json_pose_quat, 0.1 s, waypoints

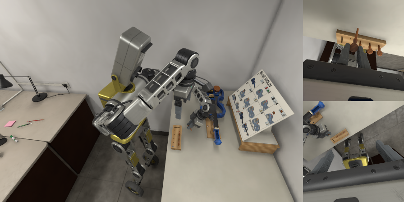R 397 -73 495, 0 0 -100, 0 -100 0, 110. L 380 153 100, -48 -15 -86, 31 -95 0, 20. Base. Camera 524 -513 931, -40 63 -66, 88 47 -9
{"right": {"position": [0.397, -0.073, 0.495], "rotation": [0.000, 1.000, 0.000, 0.000], "gripper": 0.110}, "left": {"position": [0.380, 0.153, 0.100], "rotation": [0.041, 0.954, 0.149, -0.258], "gripper": 0.020}, "base": [0.000, 0.000, 0.000]}

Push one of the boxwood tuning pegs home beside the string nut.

{"left": {"position": [0.427, 0.160, 0.101], "rotation": [0.007, 0.987, 0.154, -0.046], "gripper": 0.000}}
